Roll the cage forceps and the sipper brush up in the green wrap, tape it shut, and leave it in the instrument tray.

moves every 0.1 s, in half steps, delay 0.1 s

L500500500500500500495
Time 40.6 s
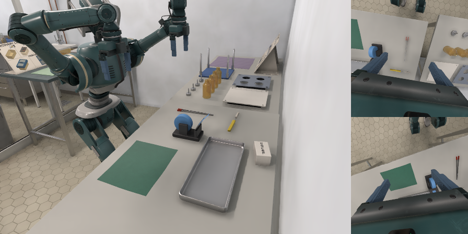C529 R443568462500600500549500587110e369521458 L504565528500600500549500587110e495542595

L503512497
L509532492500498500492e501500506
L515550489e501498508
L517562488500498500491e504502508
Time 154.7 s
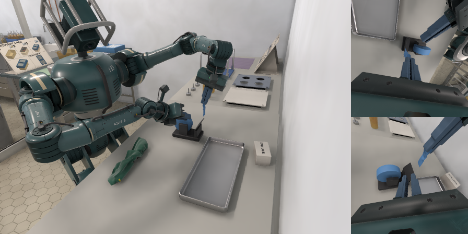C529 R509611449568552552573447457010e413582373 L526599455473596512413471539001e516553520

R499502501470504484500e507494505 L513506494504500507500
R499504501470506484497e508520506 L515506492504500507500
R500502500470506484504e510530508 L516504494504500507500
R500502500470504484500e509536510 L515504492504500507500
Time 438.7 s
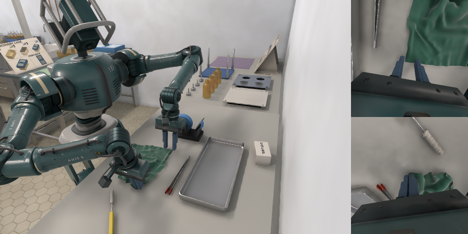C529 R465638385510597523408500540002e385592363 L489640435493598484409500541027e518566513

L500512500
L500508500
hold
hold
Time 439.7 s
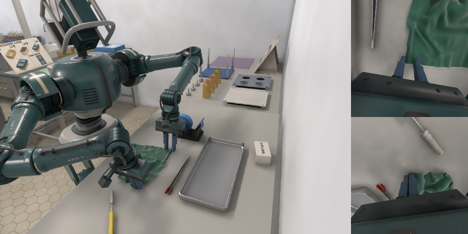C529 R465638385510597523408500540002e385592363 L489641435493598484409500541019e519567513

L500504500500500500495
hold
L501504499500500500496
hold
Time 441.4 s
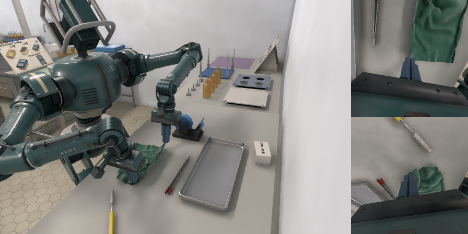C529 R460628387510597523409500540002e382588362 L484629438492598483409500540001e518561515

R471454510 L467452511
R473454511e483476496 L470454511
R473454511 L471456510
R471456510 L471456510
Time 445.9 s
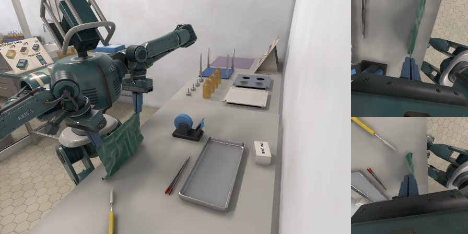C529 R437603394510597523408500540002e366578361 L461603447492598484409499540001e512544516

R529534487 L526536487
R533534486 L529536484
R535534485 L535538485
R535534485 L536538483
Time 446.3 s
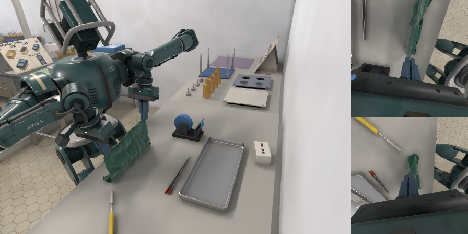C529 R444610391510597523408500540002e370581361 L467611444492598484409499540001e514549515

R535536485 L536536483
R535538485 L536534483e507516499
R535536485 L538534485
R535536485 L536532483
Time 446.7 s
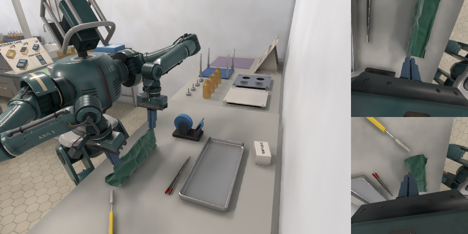C529 R451618388510597523408499540002e375584361 L475618441492598484409499540001e516554515

R535536485 L535534485
R535536485 L535536485
R535536485 L535536485
R535536485 L535534485
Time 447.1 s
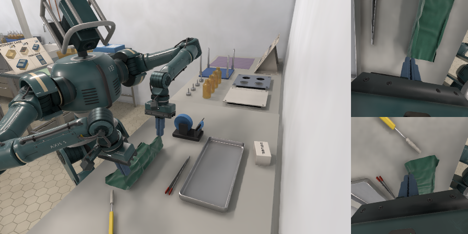C529 R459626385510597523408499540002e380587362 L483627437492598484409499540001e517559514

R535536485 L535534485
R533534486 L535534485
R529528487 L529530487
R525524488 L525524488
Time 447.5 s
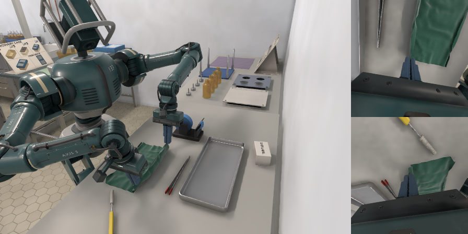C529 R465632382510597523408500540002e386590363 L489633434492598484409499541001e518563513

R523520490 L523520490
R523520490 L523518490
R523520490e520500504 L522520491
R522518491 L522518491e499506493
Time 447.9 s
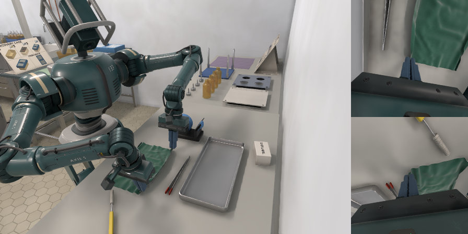C529 R470637380510597523408500540002e390591364 L494637432492598484409499540001e518566512

R519512491 L519514491
R516508491 L519508491
R516506491 L516508494
R515506492 L514506495
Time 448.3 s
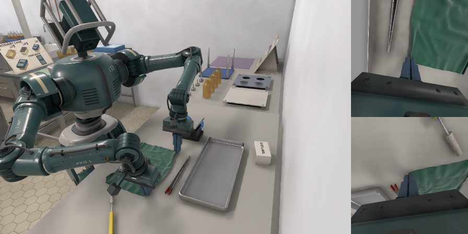C529 R474639378510597523408500540002e393591365 L497639431492598484409500540001e518567511

L509504498
R503502500
hold
hold
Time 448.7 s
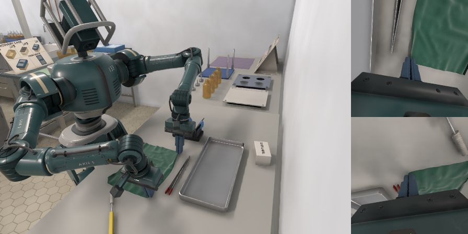C529 R475639378510597523408500540002e394592366 L499640430492598484409500540001e518567511

hold
R501500499500500500514 L501498499500500500514
R503498497500500500512 L503496497500500500512
R503488497 L503488497
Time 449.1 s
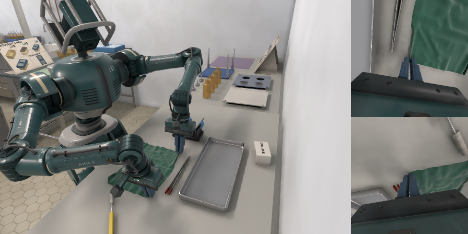C529 R475639377510597523408500540014e395592366 L499639430492598484409500540013e518567511

R502478496500500500505 L502480496500500500504
R500472494 L502474496
R498474491499498501504 L503476492500500500505
R485482484493490501500 L503482476
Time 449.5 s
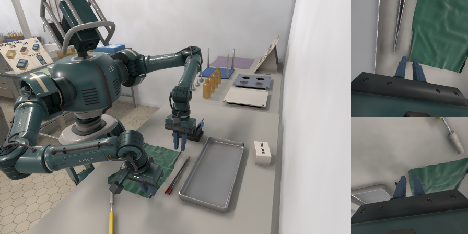C529 R475634376510597523408500540020e395589365 L499635429492598483409500540020e518566511

R472492472490480501503 L501492459
R461496463489474502500 L498496450
R459498461487472504500 L498498448501500499504
R461496463486472502500 L498496448
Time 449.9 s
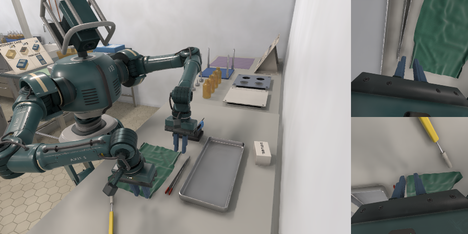C529 R468633370505599516403501524023e391588364 L499633420492598484409500540024e516566502

R463496466486472502504 L498496448
R462496467486472502500 L498494448
R463494466484472503503 L500496449
R465494464486474502500 L499502460
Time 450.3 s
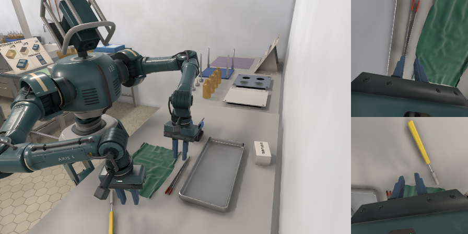C529 R460632361501600505400501501030e385586362 L499632408493598484409500540024e511567492

R466496466487474504500 L499510472497500500505
R468506467491476502500e472492496 L495514477
R473516470497478500500e475496496 L495514477
R476524473500480500500 L494512478500500500497
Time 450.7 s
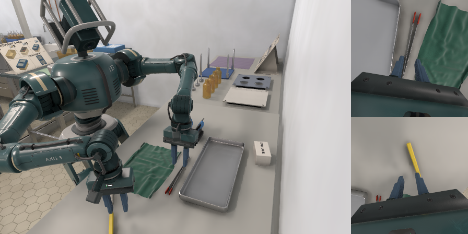C529 R454633356500600500401500486030e379585361 L498635404493598483409500540029e509569487

R480524475500482500500 L497512481
R487514485 L496506487
R495506494500496500500
L500500500
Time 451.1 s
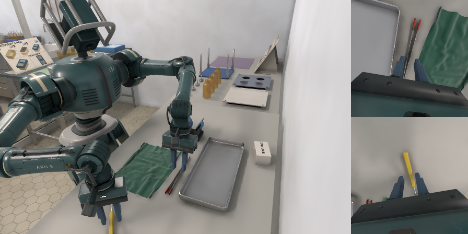C529 R451636352500600500402500478030e377586361 L498636401492598484408500540026e507571485

hold
R500500500
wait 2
R499506501500500500503 L500506500500500500503
R496512501 L500512500
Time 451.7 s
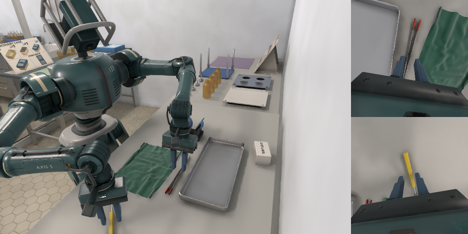C529 R451637352500600500403500478033e377586361 L498637401492598483408500540029e508571485

R494516503500500500495 L501516501500500500495
R494514503500500500494 L501514501500500500494
R496512501 L501510501
R499508499 L501508501
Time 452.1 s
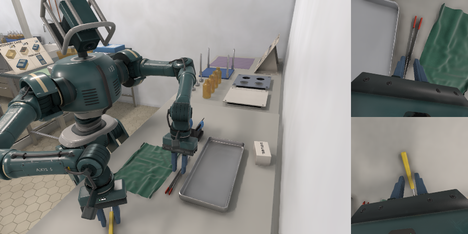C529 R450639353500600500403500478027e375587361 L498639401492598483408500540023e508572485

R500506500 L500506500
R500506500 L500506500
L500504500
R500502500500500500503 L500502500500500500503
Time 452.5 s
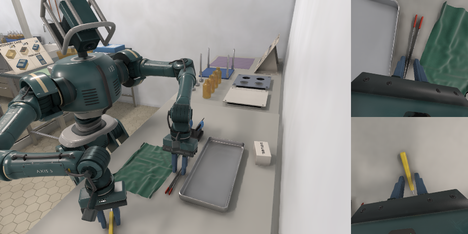C529 R450641353500600500403500478028e375588361 L498640401492598483408500540023e508573485

hold
R500500500500500500496
L500500500500500500496
hold
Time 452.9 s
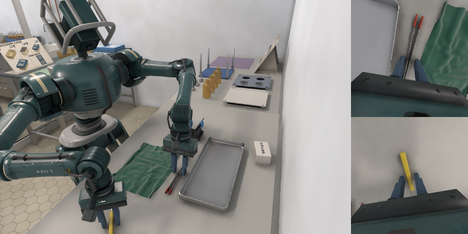C529 R450641353500600500403500478026e375588361 L498640401492598483408500540022e508573485

hold
R500500500500500500493 L500500500500500500493
hold
R500500500500500500493 L500500500500500500494
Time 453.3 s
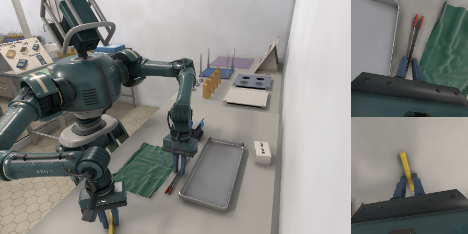C529 R450641353500600500403500478019e375588361 L498640401492598483408500540015e508573485

hold
R500500500500500500496 L500500500500500500496
hold
L500500500500500500496
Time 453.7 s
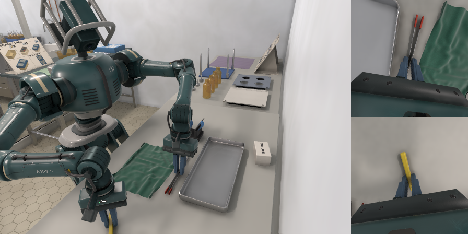C529 R450641353500600500403500478010e375588361 L498640401492598483408500540010e508573485

L500500500500500500504
R500500500500500500496
R500500500500500500504
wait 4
R500496500 L499494501
R500492500 L497488503
R500488500 L497482503
R500488500 L497484503
R499490501 L490484504
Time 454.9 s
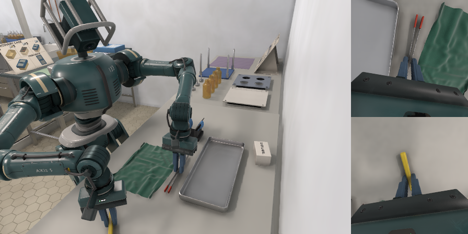C529 R450639353500600500403500478010e375587361 L497638402492598483408500540010e508571485

R499490501 L483484505
R497488503500502500500 L480484505
R497488506500506500500 L477488507e499482501
R497488506500506500500 L468492510
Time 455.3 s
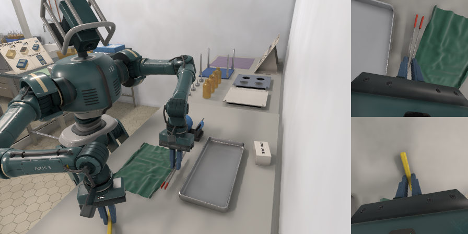C529 R450636353500600500402500479010e375586361 L493635403492598483408500540010e508569486

R497486506500506500500 L458498514
R497486506500506500500 L454502515
R498486507500506500500 L454502515
R498490507501512501500 L454502515
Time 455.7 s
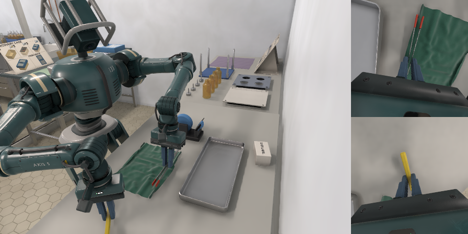C529 R449634354500600500401500483010e374585361 L486635405493598483408500540010e508566487

R497496508500518500500 L454502515
R495498510500522500500 L454502515
R492498510500522500500 L455502513
R495498510500522500500 L465504512
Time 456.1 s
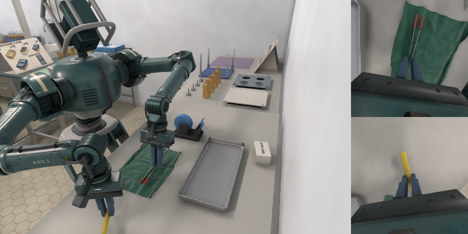C529 R448633356500600500400500496010e373585361 L476635408492598483408500540010e507565486

R495498510500522500500 L476508509
R495498510500522500500 L481512506
R495498510500522500500 L483514505
R495498510500522500500 L490514504
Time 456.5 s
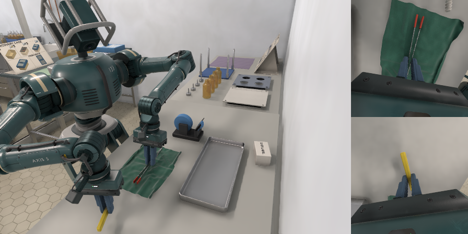C529 R447632358500600500401500512010e372586361 L471637410492598483408500540010e507565485

R495498510501522501500 L496512501
R495500510501522501500e494494500 L499512501
R495500510500520500500 L500510503
R495498507500514500500 L500506503
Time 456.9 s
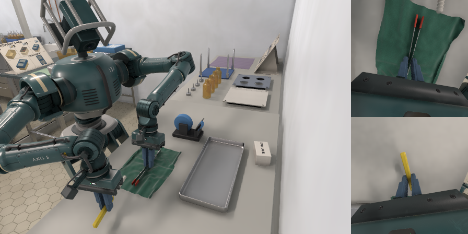C529 R446632360500600500404500529010e372585361 L470640411492598484408500540010e507566485

hold
R501500501
L500500500
hold
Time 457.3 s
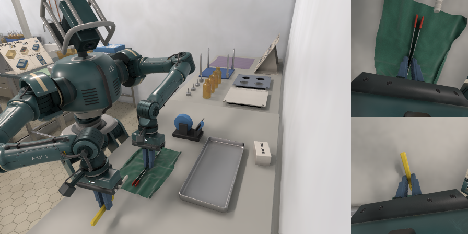C529 R446632361499600500405499531010e372585361 L470640411492598483408500540010e507566485

hold
L500500500500500500506
hold
L500500500500500500515
L500500500500500500504
L500494500
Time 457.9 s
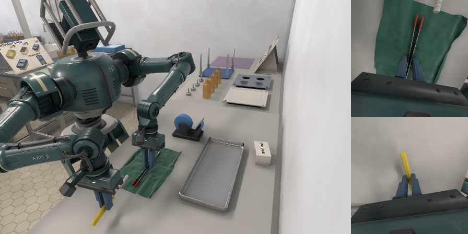C529 R446632361499600500405499531010e372585361 L470640411492598483408500540018e507566485

L500484500
L501476501
L501476501
L499480514500500500503
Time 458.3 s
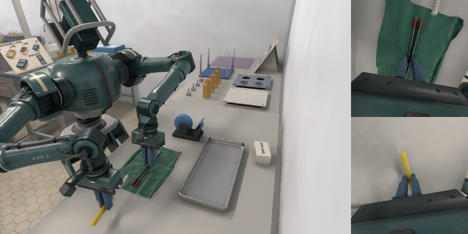C529 R446632361499600500405499531010e372585361 L470636411492598483408500540015e507564486

L494486532
R502500511499502499500 L489492548496500501500
R508498530499504499500 L488496552
R515498543500506500500 L486498553497500503504
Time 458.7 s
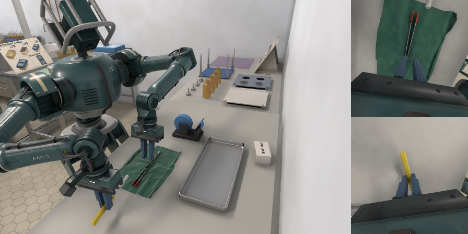C529 R447632363500600500405500533010e372585361 L468634419492598481409500540018e510562493

R516500548501506501500 L486496553497500503500
R516502548501506501500 L486496553
R515502549500506500500 L489496553497500500500e511486539
R515500549501508499500 L489498553497500503504e512486540
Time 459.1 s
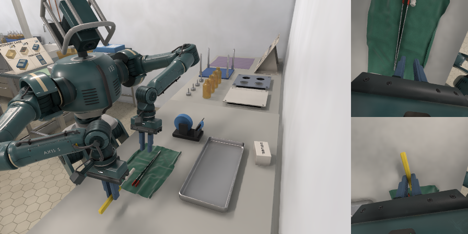C529 R450632372499600500407499536010e377586361 L466633429491597480408500540022e513560501

R516500550501508499500 L488496552497500503500e511490542
R517500549500506500500 L485498546e510494532
R519504548 L480504540
R521500543500502500500 L479508530
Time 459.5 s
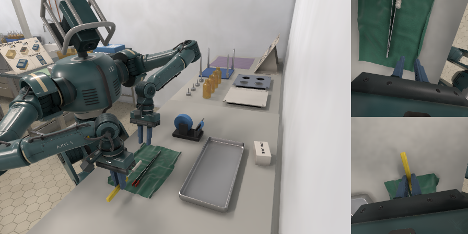C529 R453632382500600500409500541010e382586362 L463633439490597477408500540026e515558507

R519504542 L477514529500500500500
R519502542500502500500 L485510522500500500505
R521502543500502500500 L492504512
R521502543
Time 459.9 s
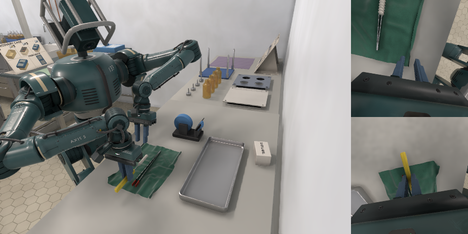C529 R457633391500600500409500542010e389587363 L459635444490597477408500540030e516559508

R521502543501502499500 L499500499500500500497
R519502545
R519502545500502500500e533496510 L500500500
R517506536500502500500
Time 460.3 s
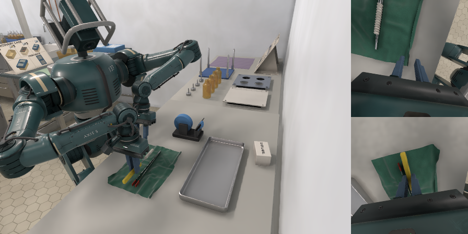C529 R461633400500600500410500543010e396588366 L459635444490597477408500540028e515558507

R513508526
R509512519
R508514515
R507514510
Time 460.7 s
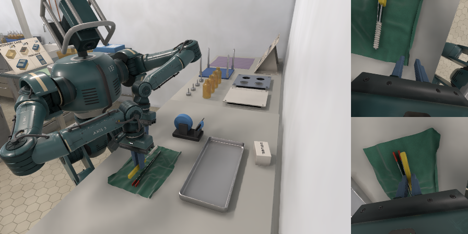C529 R464635406500600501410500544010e400589367 L459635444490597477408500540028e516558508

R503512506
R500508500
hold
hold
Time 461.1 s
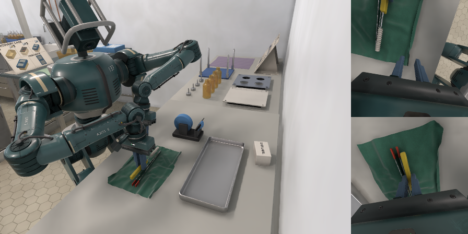C529 R464637407500600500410500544010e400590368 L459635444490597477408500540028e516558508

R500500500
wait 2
R501502499
R500502497
R500502497
R500502497500500500515
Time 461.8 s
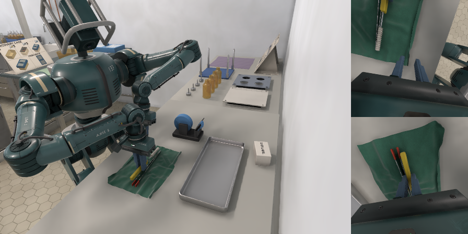C529 R464638406500600501410500543010e400590367 L459635444490597477408500540028e516558508

hold
R500500500500500500505
hold
hold
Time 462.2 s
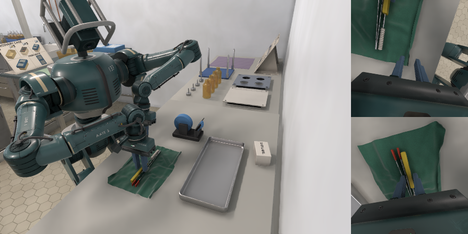C529 R464638406500600501410500543016e400590367 L459635444490597477408500540028e516558508

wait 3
R500490500
R499482499500500500505
R499476499
R497478497
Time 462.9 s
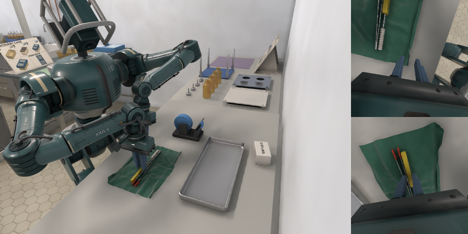C529 R464636406500600501410500543021e400589367 L459635444490597477408500540028e516558508

R482486492504500499500
R465492488510498496503
R455496487513498494500
R454496485513498494503
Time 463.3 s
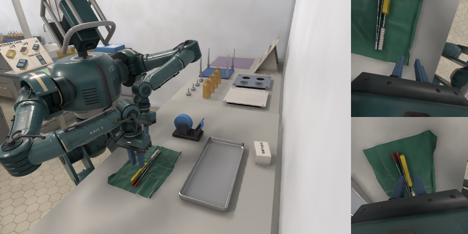C529 R459633404502600505410500543024e392589364 L459635444490597477408500540028e516558508

R453496486512498495500
R451496485512498495503
R453496484512498495500
R455496484513498496500
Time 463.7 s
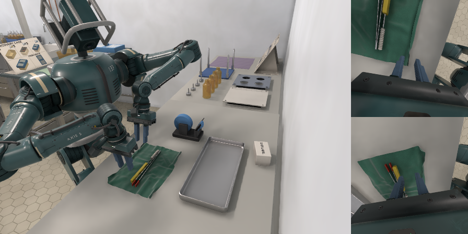C529 R450632401507599513409500542030e377590362 L459635444490597477408500540028e516558508

R460504488510498496500
R465510491509498498500
R468516494507500496500
R472514496506500497500
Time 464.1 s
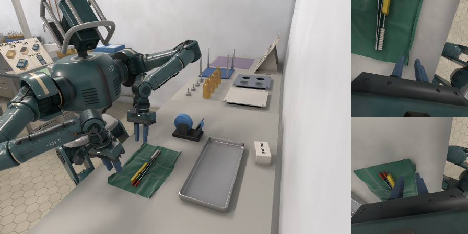C529 R441633399509597521409500541030e366590362 L459635444490597477408500540028e516558508

R482510498504500499500
hold
hold
hold
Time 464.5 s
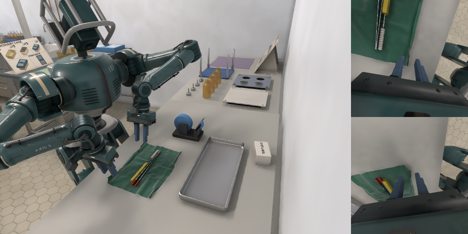C529 R439635398510597523409500541030e362590362 L459635444490597477408500540028e516558508

R500508500 L500508500
R500516500 L501516499
R500522500 L501520499
R500520500 L501518499
